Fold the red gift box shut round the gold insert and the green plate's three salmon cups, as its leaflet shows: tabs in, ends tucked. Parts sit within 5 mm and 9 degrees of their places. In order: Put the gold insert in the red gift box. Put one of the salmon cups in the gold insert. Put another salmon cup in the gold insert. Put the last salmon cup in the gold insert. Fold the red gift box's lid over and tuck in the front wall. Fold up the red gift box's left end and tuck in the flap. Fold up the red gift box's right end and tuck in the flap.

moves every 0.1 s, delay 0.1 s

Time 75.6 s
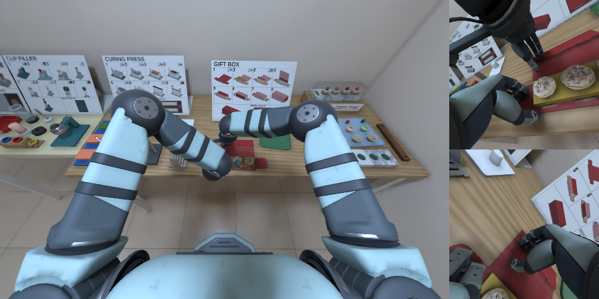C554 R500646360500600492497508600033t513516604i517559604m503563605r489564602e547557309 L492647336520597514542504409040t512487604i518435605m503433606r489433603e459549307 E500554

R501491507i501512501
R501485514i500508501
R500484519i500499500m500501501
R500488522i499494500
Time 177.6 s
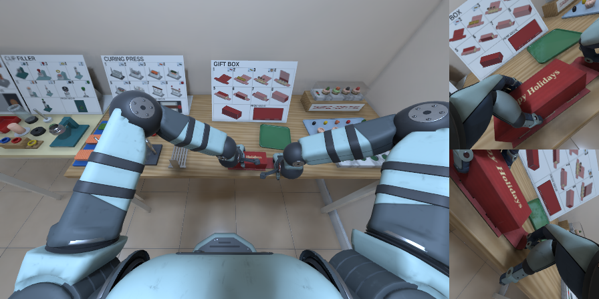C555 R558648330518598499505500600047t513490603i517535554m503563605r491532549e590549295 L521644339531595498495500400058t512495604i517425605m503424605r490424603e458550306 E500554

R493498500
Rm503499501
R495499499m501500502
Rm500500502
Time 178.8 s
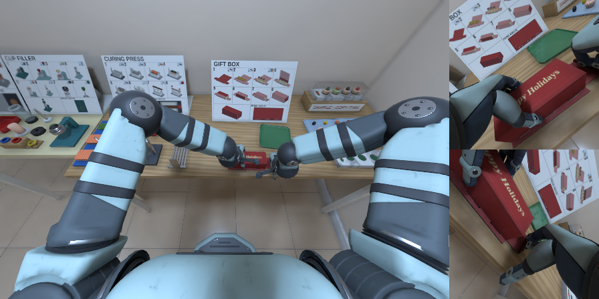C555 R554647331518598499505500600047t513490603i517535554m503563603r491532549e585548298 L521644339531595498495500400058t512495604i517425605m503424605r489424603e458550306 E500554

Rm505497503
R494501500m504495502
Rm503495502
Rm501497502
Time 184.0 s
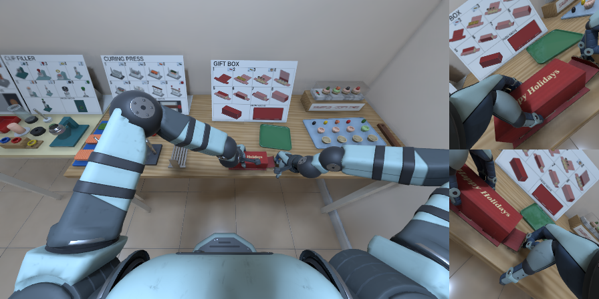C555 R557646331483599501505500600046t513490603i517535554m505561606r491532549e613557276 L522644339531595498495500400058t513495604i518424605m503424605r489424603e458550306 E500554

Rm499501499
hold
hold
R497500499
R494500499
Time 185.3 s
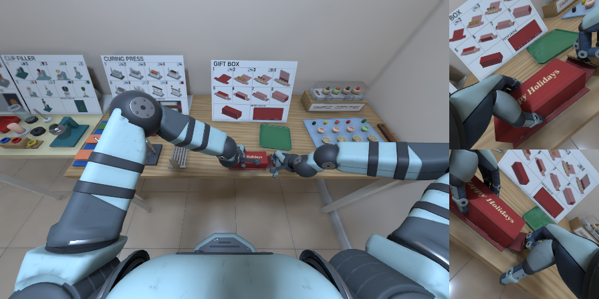C555 R552643331483599501505500600047t513490603i517535554m503562605r491532549e610555279 L522644339531595498495500400058t513495604i518424605m503424605r489424603e458550306 E500554

R495502499m502500500
R497505499m503500501
R498508499m502500502
R498509498m502500503
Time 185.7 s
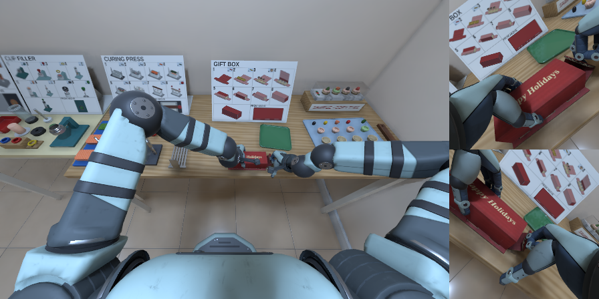C555 R551645331483599501505500600047t513490603i517535554m505562605r491532549e609555281 L522644339531595499495500400058t513495604i517424605m503424605r489424603e458550306 E500554

R498508499m500500503
R498506499m498499501
R498504498i500500499m497498499
Ri501501499m497500497
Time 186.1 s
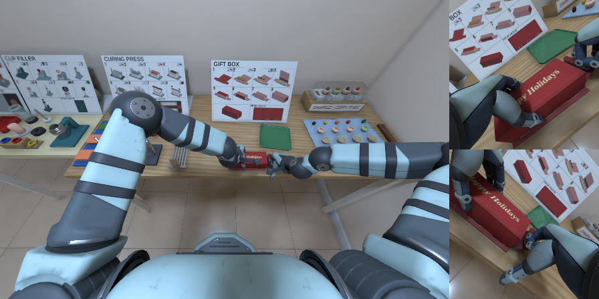C555 R551647331483598501505500600046t513490603i517535553m503562607r491532549e609557282 L522644339531595498495500400058t513495604i517424605m503424605r489424603e458550306 E500554

Rm498503497
Rm500504497
Rm502503498
Ri499499501m504501499
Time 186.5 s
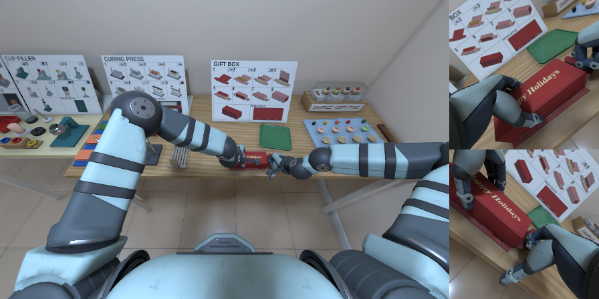C555 R551648331483598501505500600048t513490603i518536553m502564603r491532549e609557282 L522644339531595498495500400058t513495604i517424605m503424605r489424603e458550306 E500554

Ri498499502m505498501
Ri498499502m505495503
Ri498499502m503492502
Ri499500500m501492502 Lt502457489r501506500
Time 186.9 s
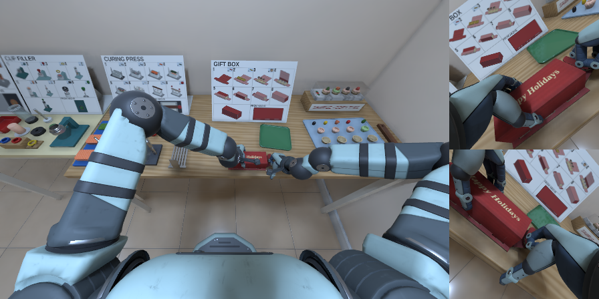C555 R551647331483598501505500600046t513490603i516534555m506562606r491532549e609557282 L522644339531595498495500400058t513495604i517424605m503424605r489424603e458550306 E500554

Ri501501499m498493501
Ri503502498m496497500
R497501499i503503498m495502498
R495500499i503502498m495508498
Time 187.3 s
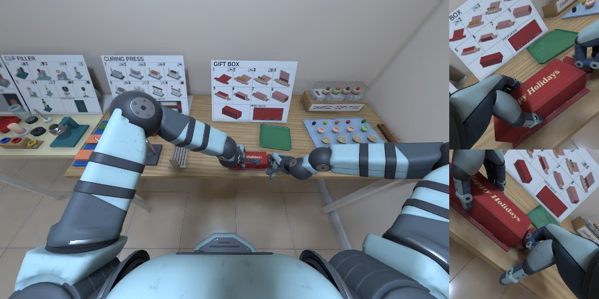C555 R551648331483598501505500600044t513490603i518536553m502557606r491532549e608557282 L522644339531595498495500400058t512495604i517424605m503424605r490424603e458550306 E500554

R493499499m496508498
R493499500i501498501m500508497
R493497500i498497502m504507498
R495493500500500498500i497497503m505505500
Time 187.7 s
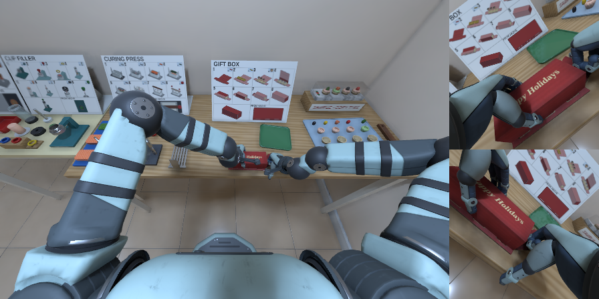C555 R548647331483598501505500600048t513490603i519535553m500566603r491532549e606556284 L522644339531595498495500400058t512495604i517424605m503424605r490424603e458550306 E500554

R495490500500500494500i497497503m505500503
R492492500500500491500i497499502m505492503
R489496500500499490500i497501500m505492502
R488498501500499491500i498504498m502491502
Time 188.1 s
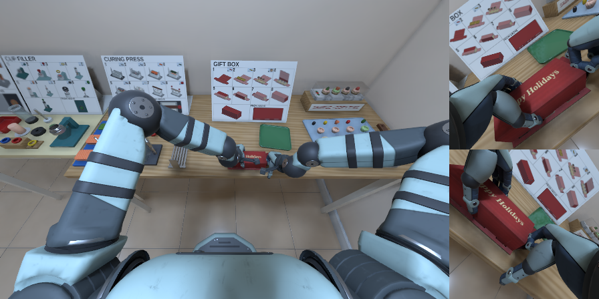C555 R548645331492600500506500600046t513490603i516533555m506564606r491532549e601552289 L521644340531595499495500400058t510495604i517425605m503424605r490424603e457550306 E500554

R489498501500499493500i500504499m499491500
R492498500500499496500m495494499
Rm496500497 Lt508458489r501506500
Rm495508498
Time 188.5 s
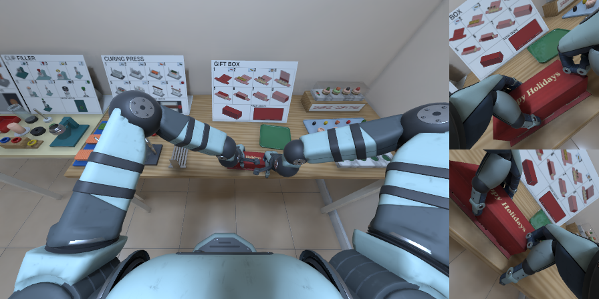C555 R546645331499600500505500600044t513490603i515537553m503556605r491532549e591548294 L522644339531595498495500400058t509495604i518425605m503424605r490423603e458550306 E500554

Rm496508498
R500500500m498509498
R503498500i500501500m502504500
R508495499500500501500m503500501 Lt507457489r500506500
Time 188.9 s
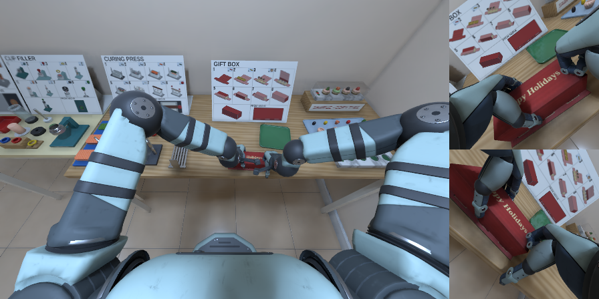C555 R546645331499600500505500600049t513490603i515537553m500565603r491532549e592548294 L522644339531595498495500400058t511495604i518425605m503424605r490423602e458550306 E500554

R512490498500500504500m503497502
R515485498501500508500
R517483498501500509500
R514485498501500508500
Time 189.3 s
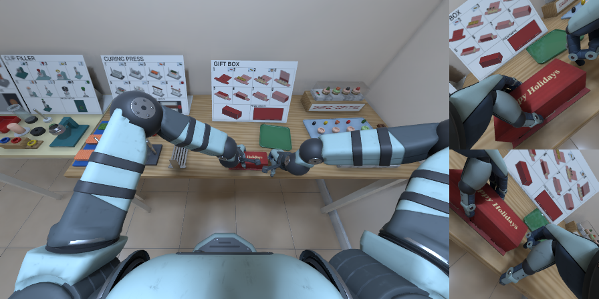C555 R552639331490599501505500600048t513490603i515538553m503563605r491532549e605549283 L522644339531595498495500400058t514495604i518424605m503424605r490424602e458550305 E500554

R507491499
hold
hold
hold
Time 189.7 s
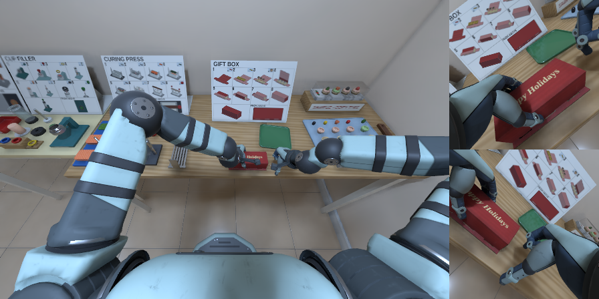C555 R553637331486599501505500600048t513490603i515538553m503562605r491532549e609550278 L522644339531595498495500400058t514495604i518425605m503424605r490424602e458550306 E500554

R507485498e509499487 Lt501473496i499517499m500508499r500503500
R514470498 Lt500495500i500503500m500501500r500501500
R517463498 Lt500501500i500499500m500499500r500499500
R516466498
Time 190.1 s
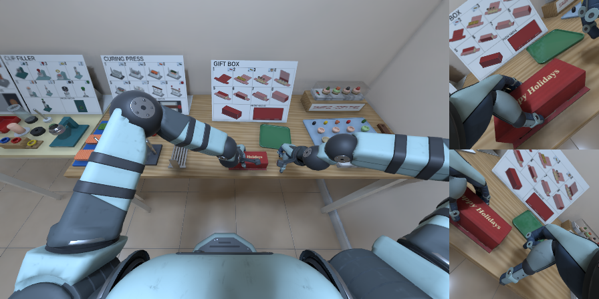C555 R557629330486599501505499600048t513490603i515538553m503562605r491532549e612549273 L522644339531595498495500400061t514497604i518424605m503424605r490424602e458550305 E500554

R509478499 Li500499500m500499500r500498500
L499497499t500499500i500499500m500499500
R499498499 L499487500t500503499i500496500m500496500r500496500
L498474501t500507499i500492500m500493500r500492500
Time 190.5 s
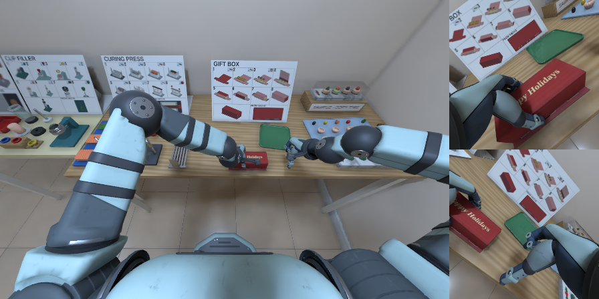C555 R561622330486599501505500600048t513490603i515538553m503562605r491532549e615546266 L522642339531595498495500400065t514499604i518421605m503421605r490421602e457548305 E500554

L496466500t499512499m500490500r500492500
L493465500t499508500i500493499m500491500r500492500
R499500499 L485467505t499504500r500495500
L476469510t499500500m500498500
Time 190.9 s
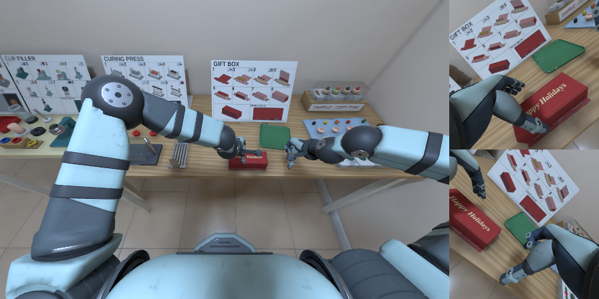C555 R561622330486599501505500600048t513490603i515538553m503562605r491532549e615546266 L519628341531595498495500400081t513509604i518411604m503411605r490411603e451539302 E500554

L470472512t500499500i500501500m500501500
L470477511m500502500r500501500e468491493
L480486506i500502500m500503500r500502500
hold
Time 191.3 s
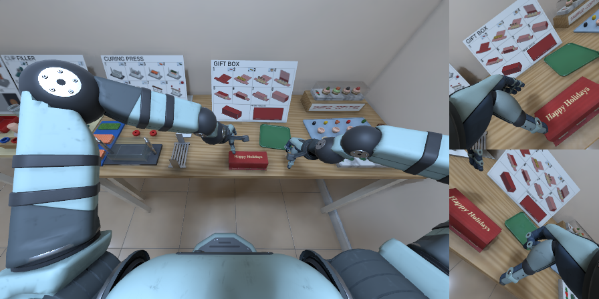C555 R561622330487599501505500600048t513490603i515538553m503562605r491532549e615546266 L509619345531595498495500400081t513508604i518413604m503412605r490411603e442534299 E500554

hold
hold
hold
hold
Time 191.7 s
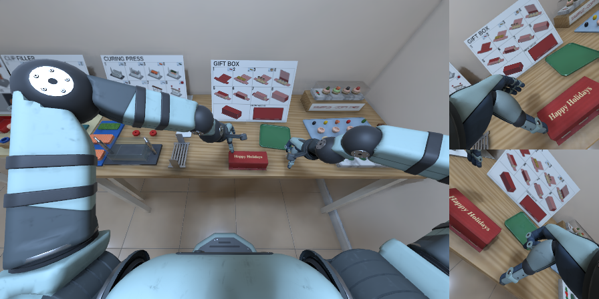C555 R561622330486599501505500600048t513490603i515538553m503562605r491532549e615546266 L508619345531595498495500400081t513508604i518413604m503413605r490413603e439533298 E500554

R499499499500500500500
R499499499
hold
hold
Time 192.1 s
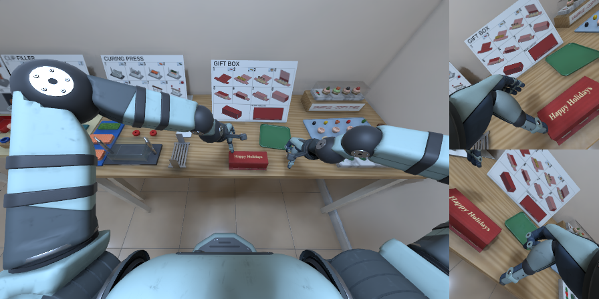C555 R561622330486599501505500600048t513490603i515538553m503562605r491532549e615546266 L508619345531595498495500400081t513508604i518413604m503413605r490413603e439533298 E500554

hold
hold
hold
hold
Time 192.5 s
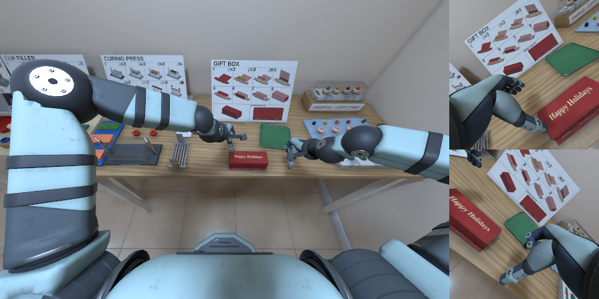C555 R561622330486599501505500600048t513490603i515538553m503562605r491532549e615546266 L508619345531595498495500400081t513508604i518413604m503413605r490413603e440533298 E500554

hold
hold
hold
hold
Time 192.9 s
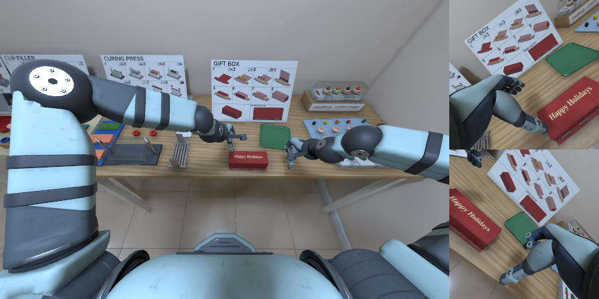C555 R561622330486599501505500600048t513490603i515538553m503562605r491532549e615546266 L508619345531595498495500400081t513508604i518413604m503413605r490413603e439533298 E500554

done
